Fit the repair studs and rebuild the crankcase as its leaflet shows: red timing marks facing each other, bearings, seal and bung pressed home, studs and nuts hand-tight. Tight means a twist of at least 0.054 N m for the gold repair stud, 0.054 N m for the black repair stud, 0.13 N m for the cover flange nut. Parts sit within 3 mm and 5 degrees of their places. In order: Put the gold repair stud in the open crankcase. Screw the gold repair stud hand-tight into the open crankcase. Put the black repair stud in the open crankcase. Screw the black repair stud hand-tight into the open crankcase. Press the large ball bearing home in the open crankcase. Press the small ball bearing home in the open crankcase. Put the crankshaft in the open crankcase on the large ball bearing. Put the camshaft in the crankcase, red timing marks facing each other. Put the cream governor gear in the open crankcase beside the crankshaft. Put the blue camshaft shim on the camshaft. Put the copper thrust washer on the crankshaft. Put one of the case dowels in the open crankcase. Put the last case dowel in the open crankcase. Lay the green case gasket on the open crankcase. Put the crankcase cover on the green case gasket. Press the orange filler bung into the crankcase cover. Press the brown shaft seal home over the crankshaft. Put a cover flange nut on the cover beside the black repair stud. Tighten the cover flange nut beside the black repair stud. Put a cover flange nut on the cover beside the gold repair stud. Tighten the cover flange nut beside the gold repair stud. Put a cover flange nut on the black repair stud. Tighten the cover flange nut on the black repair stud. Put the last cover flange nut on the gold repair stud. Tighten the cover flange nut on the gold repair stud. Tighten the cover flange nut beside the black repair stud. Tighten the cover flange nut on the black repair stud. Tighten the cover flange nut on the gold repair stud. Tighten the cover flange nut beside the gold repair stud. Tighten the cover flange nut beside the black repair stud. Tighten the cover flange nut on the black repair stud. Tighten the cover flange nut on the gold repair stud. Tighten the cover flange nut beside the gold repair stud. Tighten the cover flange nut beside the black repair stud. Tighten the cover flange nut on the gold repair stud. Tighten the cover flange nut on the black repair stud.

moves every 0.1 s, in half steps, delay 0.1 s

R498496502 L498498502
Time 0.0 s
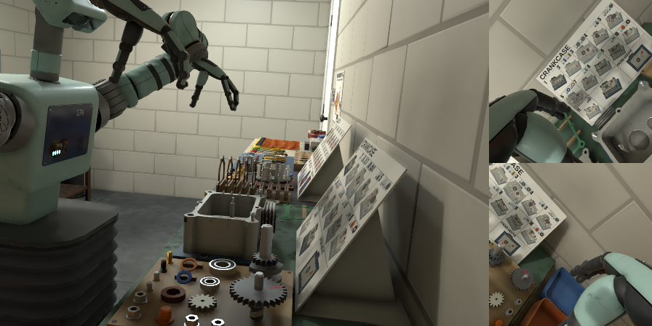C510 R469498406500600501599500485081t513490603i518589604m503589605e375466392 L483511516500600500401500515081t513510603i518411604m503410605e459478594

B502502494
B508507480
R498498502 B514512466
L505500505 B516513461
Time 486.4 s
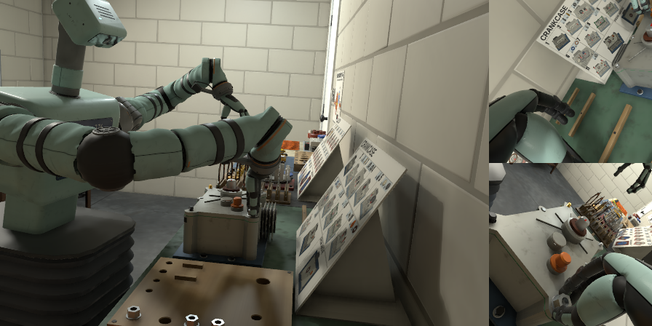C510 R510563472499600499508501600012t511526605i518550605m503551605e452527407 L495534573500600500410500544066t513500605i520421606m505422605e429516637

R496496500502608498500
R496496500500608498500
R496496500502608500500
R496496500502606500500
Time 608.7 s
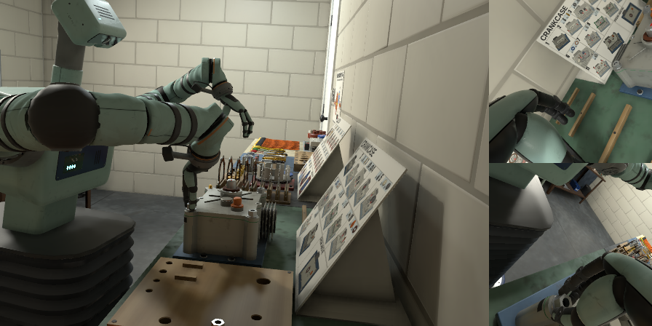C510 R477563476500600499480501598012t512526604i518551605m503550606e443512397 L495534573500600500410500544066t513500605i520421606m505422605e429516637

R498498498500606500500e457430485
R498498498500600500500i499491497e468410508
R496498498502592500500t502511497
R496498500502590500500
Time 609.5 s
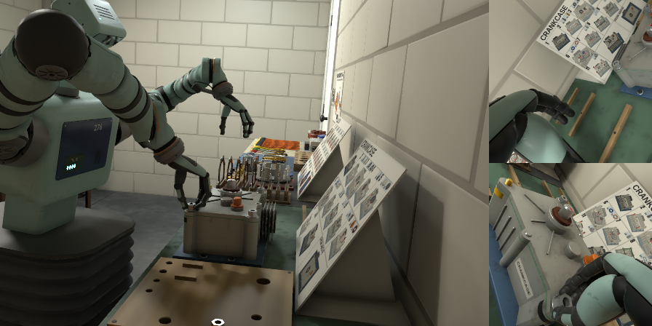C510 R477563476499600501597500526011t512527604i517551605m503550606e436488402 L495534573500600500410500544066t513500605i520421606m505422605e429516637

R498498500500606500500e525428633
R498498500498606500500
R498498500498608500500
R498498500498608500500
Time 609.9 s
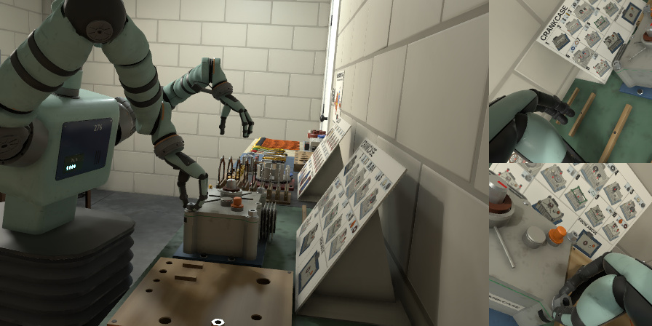C510 R477563476500600502586501448011t512526604i517551605m503550606e442473428 L495534573500600500410500544066t513500605i520421606m505422605e429516637

R496498498498608500500e479464640
R498498500498594498500e467468637
R498496502500552498500i500493498m501494498e478488582
hold
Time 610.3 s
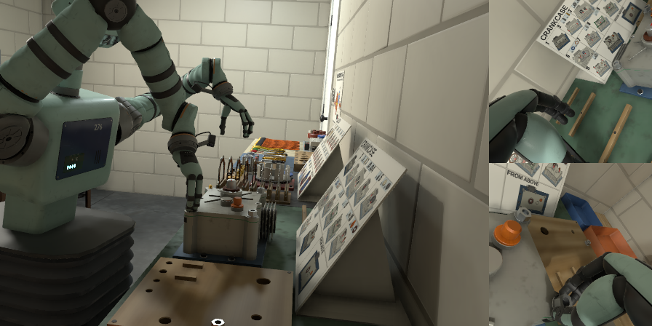C510 R477563476501600501530500405011t512527604i517551605m503550606e438466456 L495534573500600500410500544066t513500605i520421606m505422605e429516637

R498498500500502498500
Rt503510497i500491496m500492496
R500498500500500500500
hold
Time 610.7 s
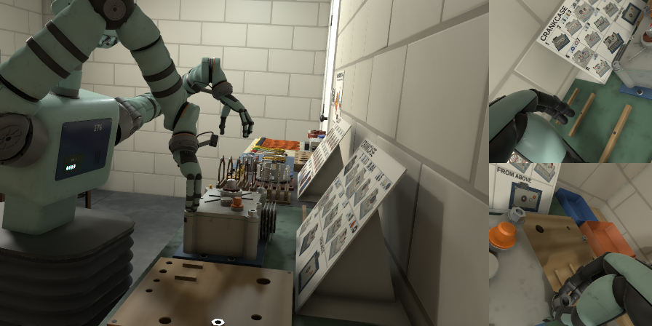C510 R477563476501600501528500404011t512527604i518551605m503550606e437465460 L495534573500600500410500544066t513500605i520421606m505422605e429516637

hold
R498498498
hold
hold
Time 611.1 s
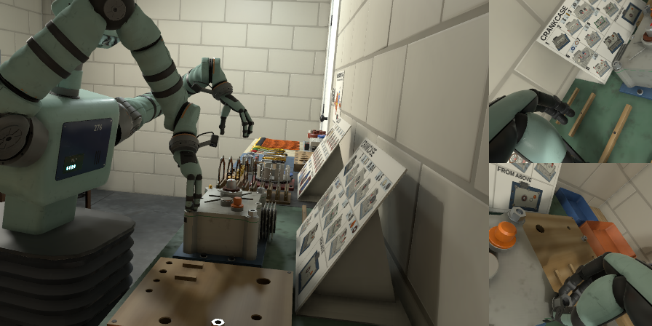C510 R477563476501600501528501404011t512526604i518550605m503550605e437465459 L495534573500600500410500544066t513500605i520421606m505422605e429516637

hold
hold
Ri499493498
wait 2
Rt502510497i499494498m501494497
R498496500500498500500t501504499i500497499m500497499
R498496502500496500500t500499500i500501500m500501500
R498496500500488500500m500501500
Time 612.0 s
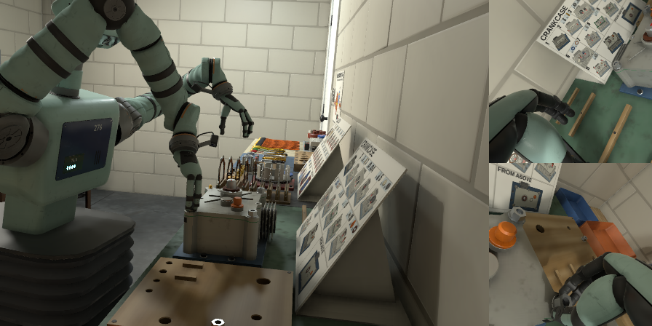C510 R477563476501600501528501404012t512526604i518551605m503550606e437465459 L495534573500600500410500544066t513500605i520421606m505422605e429516637

R498496500500454500500t500498500i500501500m500502500
R496498500500420500500t500497500i500502500m500503500
R496498498500404498500t500495500i500504500m500505500e504500414
R496498498502396498500t500495500i500508500m501509499
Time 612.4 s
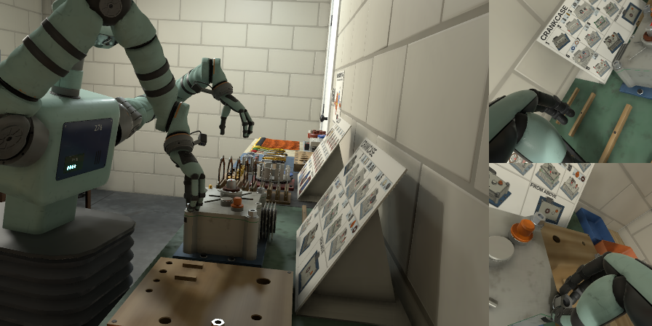C510 R477563476500600501559500419016t512524604i518553605m502553606e436464453 L495534573500600500410500544066t513500605i520421606m505422605e429516637

R496498496502394500500i500505500m501507499
R496498496500396500500m501504500
R496498498500396500500t501499500
R496498498502394500500e480552381
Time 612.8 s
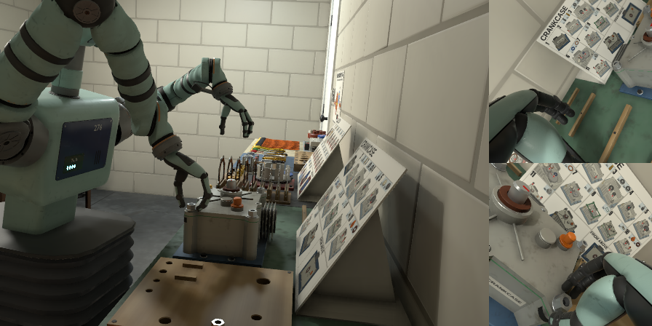C510 R477563476500600501599500486028t512520604i518559605m503560605e437469426 L495534573500600500410500544066t513500605i520421606m505422605e429516637

R496498496502396500500
R496498496502400500500e473508458
R498498496502418500500
R502496498502440498500e496500498
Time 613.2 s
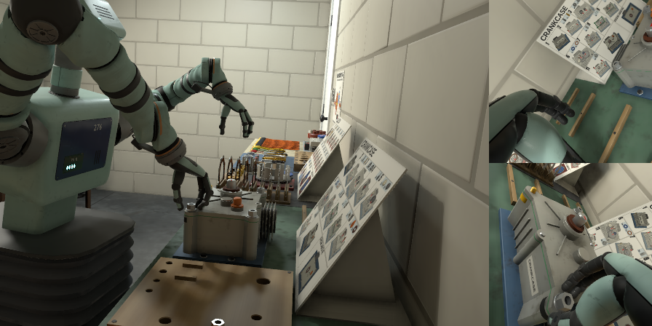C510 R476563476499600500579501561028t513519604i518559605m504560606e432476408 L495534573500600500410500544066t513500605i520421606m505422605e429516637

R504496502502450498500
R500498500502450500500
R498500494500432502500
R496498494500410500500
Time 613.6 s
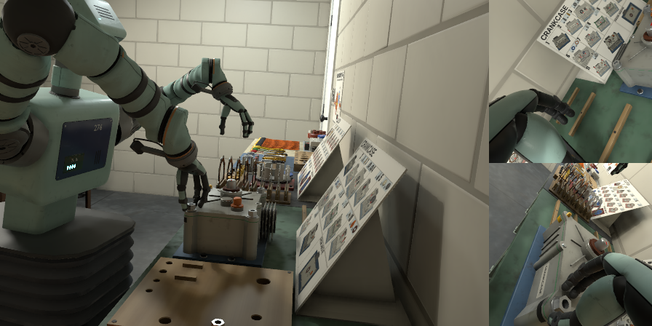C510 R477563477500600500546500589028t513519604i518559605m504560606e432483401 L495534573500600500410501544066t513500605i520421606m505422605e429516637

R496496498502396500500e546594493
R498498500500392500500e556576522
R498498500500392500500e561578538
R498500500500396500500e562570552
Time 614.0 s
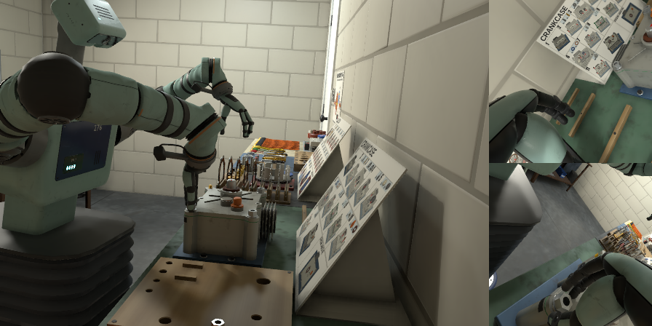C510 R477562476500600500474500597028t513519604i518559605m504560606e441504398 L495534573500600500410500544066t513500605i520421606m505422605e429516637

R500500498500426500500e543546543
R500500498498468500500
hold
hold
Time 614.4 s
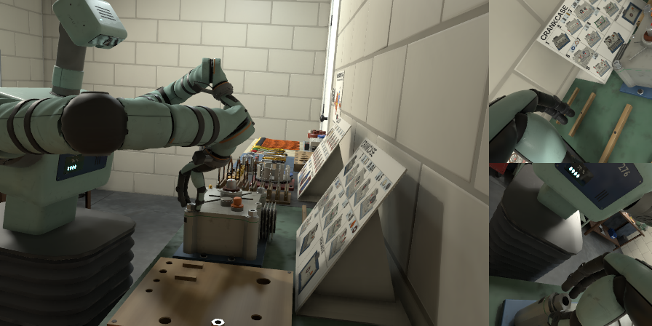C510 R477563476500600501428499570028t513519604i518559605m504560606e450514405 L495534573500600500410500544066t513500605i520421606m505422605e429516637

Rt500501500i500499500m500498500
Rt500505500i500495500m500494500
hold
Rt500505500i500495500m500494500
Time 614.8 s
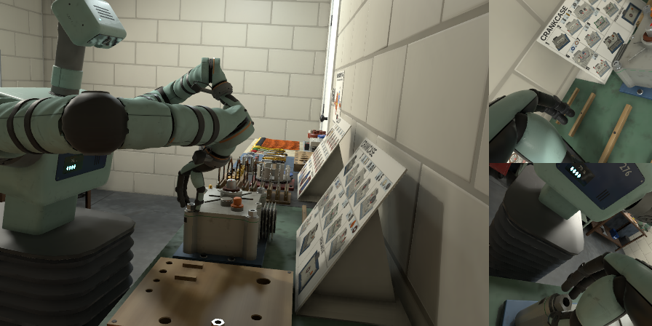C510 R477563476500600500428500569025t513520604i518558605m504558606e450514406 L495534573500600500410500544066t513500605i520421606m505422605e429516637

Rt500504500i500495500m500494500
Rt500504500i500495500m500494500
Rt500504500i500495500m500494500
Rt500501500i500499500m500498499
